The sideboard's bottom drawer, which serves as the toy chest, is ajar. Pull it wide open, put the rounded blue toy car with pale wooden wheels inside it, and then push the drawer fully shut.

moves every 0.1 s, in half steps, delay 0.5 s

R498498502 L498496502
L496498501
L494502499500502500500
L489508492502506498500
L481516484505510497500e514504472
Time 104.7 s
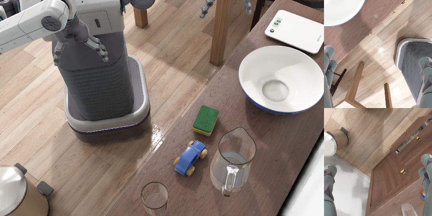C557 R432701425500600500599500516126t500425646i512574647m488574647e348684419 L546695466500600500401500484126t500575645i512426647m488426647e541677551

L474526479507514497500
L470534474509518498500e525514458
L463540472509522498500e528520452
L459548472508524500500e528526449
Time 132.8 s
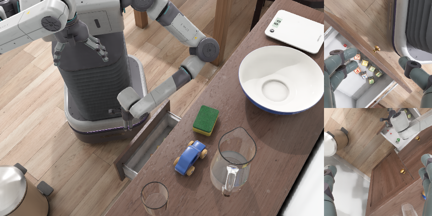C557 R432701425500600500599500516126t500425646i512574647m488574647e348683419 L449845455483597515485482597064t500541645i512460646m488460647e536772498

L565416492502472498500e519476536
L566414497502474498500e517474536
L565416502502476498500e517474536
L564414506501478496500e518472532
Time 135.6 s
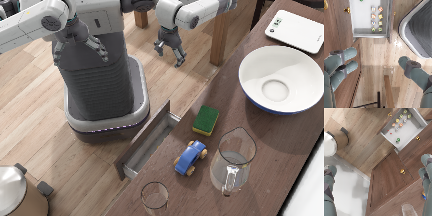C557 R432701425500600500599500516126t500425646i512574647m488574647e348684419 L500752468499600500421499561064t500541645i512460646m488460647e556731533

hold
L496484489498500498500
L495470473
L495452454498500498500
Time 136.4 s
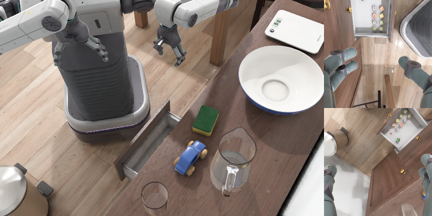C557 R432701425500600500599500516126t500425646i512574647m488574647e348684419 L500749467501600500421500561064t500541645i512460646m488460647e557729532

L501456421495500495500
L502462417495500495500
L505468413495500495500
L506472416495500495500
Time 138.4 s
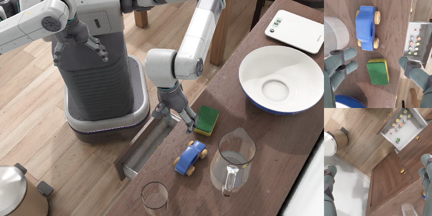C557 R432701424500600500599500516126t500425646i512574647m488574647e348683419 L507724377519597486423523559064t500541645i512460646m488460647e532672475

hold
hold
hold
hold
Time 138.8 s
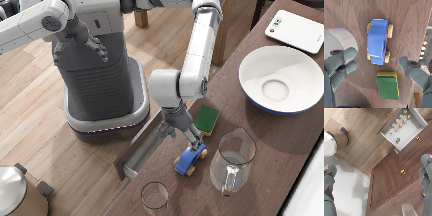C557 R432701425500600500599500516126t500425646i512574647m488574647e348684419 L510731368520597485424525559064t500541645i512460646m488460647e527675467

hold
L500506500
L502516498
L505530497
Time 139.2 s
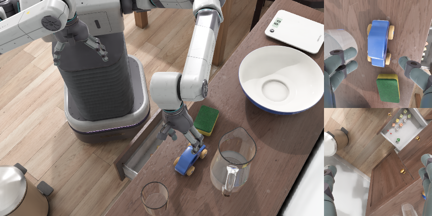C557 R432701425500600500599500516126t500425646i512574647m488574647e348684419 L510732367520597485424525559064t500541645i512460646m488460647e528676467

L507540497
L507544497
L503540494
L503534494
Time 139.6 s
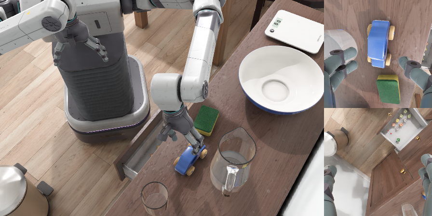C557 R432701424500600500599500516126t500425646i512574647m488574647e348684419 L511734367520597485424525559064t500541645i512460646m488460647e528676467

L505526495
L505518497
L502516498
L500508500
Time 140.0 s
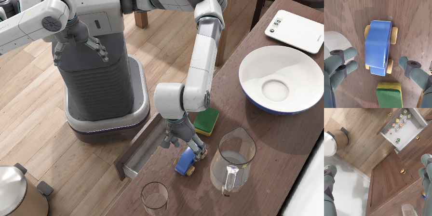C557 R432701424500600500599500516126t500425646i512574647m488574647e349684419 L513743366520597485424525559064t500541645i512460646m488460647e529679466

L500500502
hold
hold
hold
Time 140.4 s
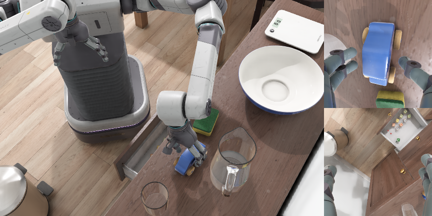C557 R432701425500600500599500516126t500425646i512574647m488574647e349684419 L514749364520597485424525559064t500541645i512460646m488460647e529681464

hold
L497494504
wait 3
Lt500497500i500503500m500503500
Lt500495500i500505500m500505500
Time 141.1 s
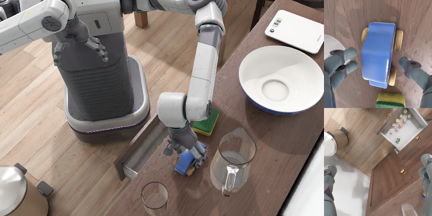C557 R432701424500600500599500516126t500425646i512574647m488574647e348684419 L514750364520597485424525559064t500541645i512460646m488460647e529682464

Lt500495500
Lt500495500i500505500m500505500
Lt500495500i500505500m500505500
Lt500495500i500505500m500505500
Lt500495500i500505500m500505500
Lt500495500i500505500m500505500
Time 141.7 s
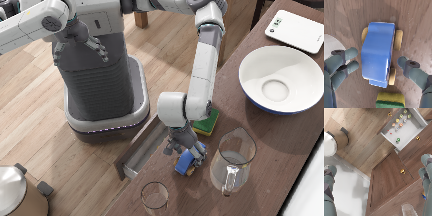C557 R432701424500600500599500516126t500425646i512574647m488574647e348684419 L514750364520597485424525559058t500538645i512463646m488463647e529682464

Lt500495500i500505500m500506500
Lt500495500i500505500m500506500
Lt500495500i500505500m500506500
Lt500499500i500505500m500501500
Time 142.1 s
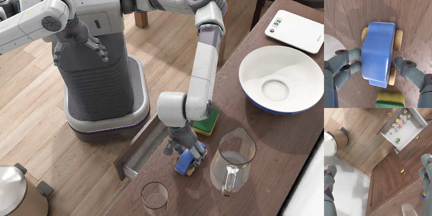C557 R432701424500600500599500516126t500425646i512574647m488574647e348684419 L514750364520597485424525559048t500533646i512468646m488468647e529682464

Lt500494498i500504499m500505498
Lt500488496i500508498m500510497
Lt500482494i500511497m500514496
Lt500483495i500511497
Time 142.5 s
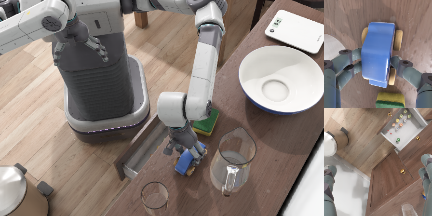C557 R432701424500600500599500516126t500425646i512574647m488574647e349684419 L514750364520597485424525559037t500527646i512473647m488473647e529682464

Li500512497
Lt500484495
hold
L498492502
L495478503
L493460507
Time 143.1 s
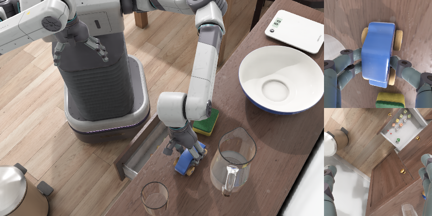C557 R432701424500600500599500516126t500425646i512574647m488574647e348684419 L514750364520597485424525559034t500526645i512474646m488475647e529682464

L489438512e496490501
L484426521
L480432539
L477454555
L479470565502500500500
L478478571502500502500
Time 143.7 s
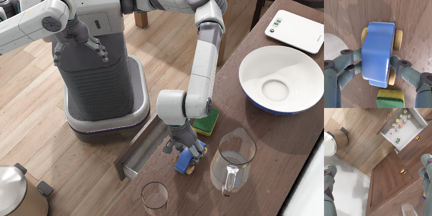C557 R432701424500600500599500516126t500425646i512574647m488574647e348684419 L514746365520597485424525559034t500526645i512474646m488475647e529680465

L479484575504498503500
L479488577504498503500e526506536
L478490579504500503500
L480494580504500503500
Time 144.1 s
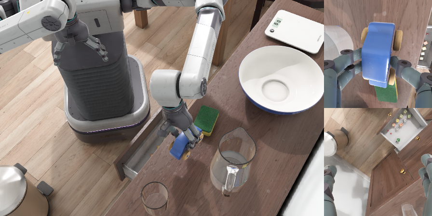C557 R432701425500600500599500516126t500425646i512574647m488574647e348683419 L510733372520597484424526559034t500526645i512475646m488475647e531675471

L487492579503500505500
L492498580503500505500
L492506580506500503500
L489514579506500503500
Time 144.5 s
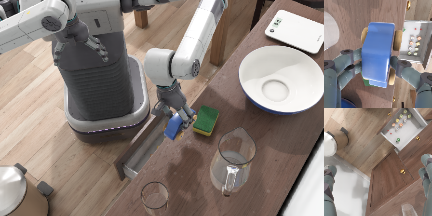C557 R432701425500600500599500516126t500425646i512574647m488574647e348683419 L505731388519597486423524559034t500526645i512475646m488475647e537674481

L487520579505500505500e530534536
L489522575
L490528573504500503500
L488532571506500503500
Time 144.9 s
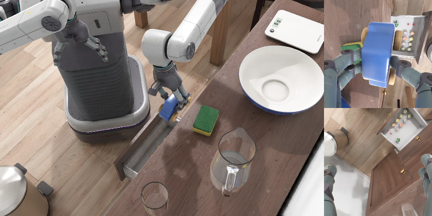C557 R432701425500600500599500516126t500425646i512574647m488574647e348684419 L502731407516598487422520560034t500526645i512475646m488475647e545677495

L491536567505500505500
L493540566503500505500
L494548562504500503500
L495552556504500503500
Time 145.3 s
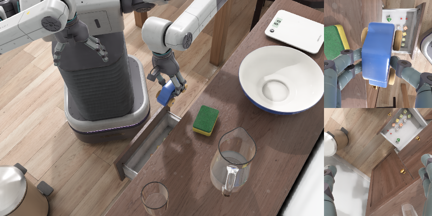C557 R432701424500600500599500516126t500425646i512574647m488574647e348683419 L500735421513599489422517560034t500526645i512475646m488475647e550683502

L494560550505500505500
L496564542
L497566538504500503500
L497566534
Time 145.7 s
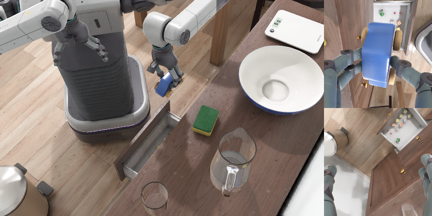C557 R432701424500600500599500516126t500425646i512574647m488574647e348684419 L498744436510599492422513561034t500526645i512475646m488475647e555693511

L498566530502500502500
L499566528
L499570526
L497570524
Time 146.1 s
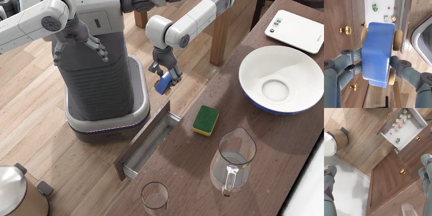C557 R432701425500600500599500516126t500425646i512574647m488574647e348684419 L497757446507600494421509561034t500526645i512475646m488475647e558705518

L495576527
L493578527
L493576523
L496572520
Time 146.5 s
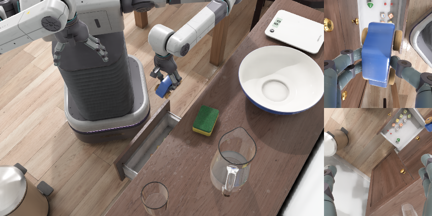C557 R432701424500600500599500516126t500425646i512574647m488574647e348684419 L497773453506600496421507561034t500526645i512475646m488475647e558717524

L497564516
L497554514500500500500
L498538510
L496526507
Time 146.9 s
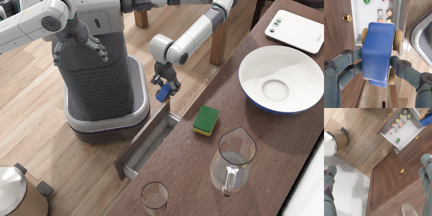C557 R432701425500600500599500516126t500425646i512574647m488574647e348684419 L496790458506600496421507561034t500525645i512475646m488475647e558724529

L497510504e502484480
L500500502
hold
hold
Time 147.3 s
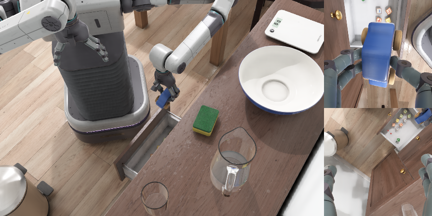C557 R432701424500600500599500516126t500425646i512574647m488574647e348684419 L496805461506600496421507561034t500525645i512475646m488475647e558722527

hold
hold
L502498502
L508504500500498500500
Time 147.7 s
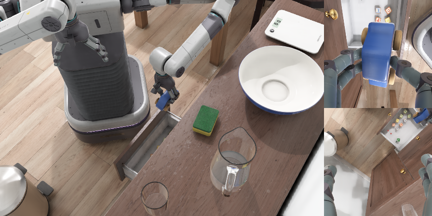C557 R432701424500600500599500516126t500425646i512574647m488574647e348684419 L495809462506600496421507561034t500525645i512475646m488475647e558720524

L521514498498494498500e498504508
L536528495495490495500
L546542495495488495500
L554560496495486495500e491540533
L553572500493486493500e486556538
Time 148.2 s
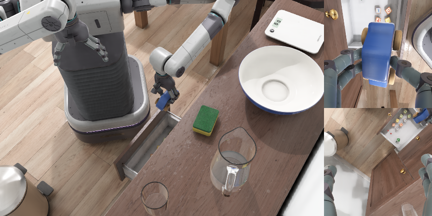C557 R432701424500600500599500516126t500425646i512574647m488574647e348684419 L496809462506600496421507561034t500525645i512475646m488475647e558720524

L547584507493488493500e482566537
L536596515497490493500e477580536
L517604518499494494500
L495602513497500493500e464590519
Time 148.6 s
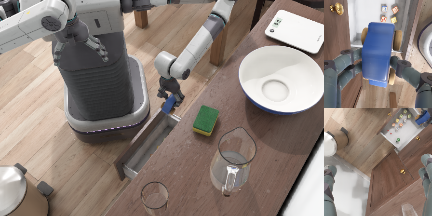C557 R432701425500600500599500516126t500425646i512574647m488574647e348684419 L503816460508599494418510556034t500525645i512475646m488475647e558725529

L474606517499504496500
L459594510498508498500e457586502
L449588508498512498500e461576492
L448570504496512497500e464564487
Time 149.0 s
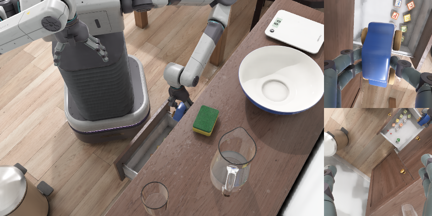C557 R432701424500600500599500516126t500425646i512574647m488574647e348684419 L513835461513599492413515547033t500525645i512475646m488475647e554739537

L451554503498512498500i500512496
L459536500498510500500e474538487
L473520501498506500500
L485508501
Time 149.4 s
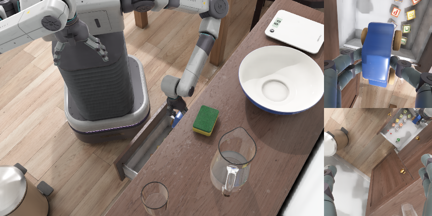C557 R432701425500600500599500516126t500425646i512574647m488574647e348684419 L509858464516598491415518549033t500525645i512475646m488475647e546757540

hold
L500496500
hold
hold
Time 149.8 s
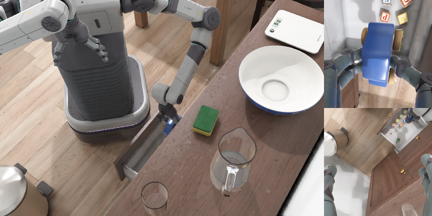C557 R432701424500600500599500516126t500425646i512574647m488574647e348684419 L499871464517598489420520556033t500525645i512475646m488475647e539768538

hold
L507504497
L516516493498500498500
L523530488
L530540483498502498500
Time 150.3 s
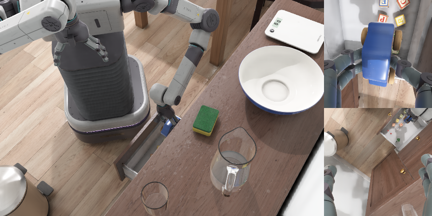C557 R432701424500600500599500516126t500425646i512574647m488574647e348684419 L497872464517598488420521557033t500525645i512475646m488475647e538769537

L532544480498500498500
L532546480496500497500
L531544479496500497500
L531542479
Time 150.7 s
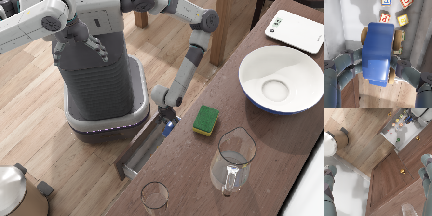C557 R432701424500600500599500516126t500425646i512574647m488574647e348684419 L500875463518598488420521557033t500525645i512475646m488475647e538770537

L529540477498500498500
L531540478
L532542480
L534544482
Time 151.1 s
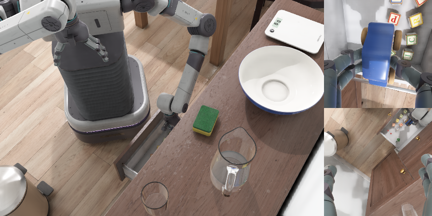C557 R432701424500600500599500516126t500425646i512574647m488574647e348684419 L507886458519597486421523557033t500525645i512475646m488475647e535774534

L530548483498500500500
L526550481
L519552485
L516554489
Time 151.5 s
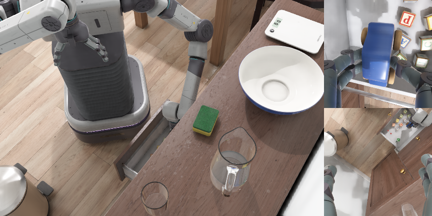C557 R432701424500600500599500516126t500425646i512574647m488574647e348684419 L515897453520597486421525557033t500525645i512475646m488475647e531779529

L509548494
L505540497
L502530500
L502520500
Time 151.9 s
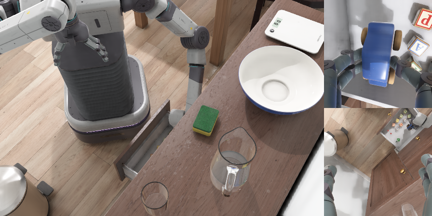C557 R432701424500600500599500516126t500425646i512574647m488574647e348684419 L520907450520597485421525556033t500525645i512475646m488475647e527783524

L500514500
L500512502500500498500
L499512504
L500508502
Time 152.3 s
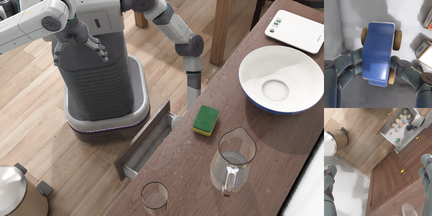C557 R432701424500600500599500516126t500425646i512574647m488574647e348684419 L522918448520597485421525556033t500525645i512475646m488475647e521788518

hold
hold
hold
hold
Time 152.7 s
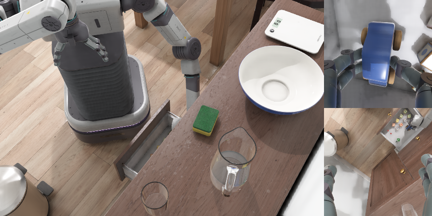C557 R432701425500600500599500516126t500425646i512574647m488574647e348683419 L522922448521597485421525556033t500525645i512475646m488475647e518790515

hold
hold
L500496500
hold
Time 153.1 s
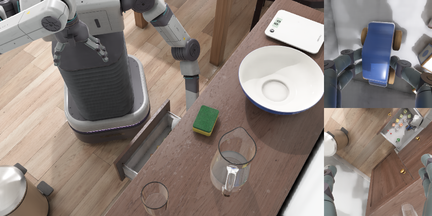C557 R432701424500600500599500516126t500425646i512574647m488574647e348683419 L523923449521597485422526556033t500525645i512475646m488475647e517790514

hold
L500496500
hold
hold
L498498502
L498500502
Le490506500
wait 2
L500498502
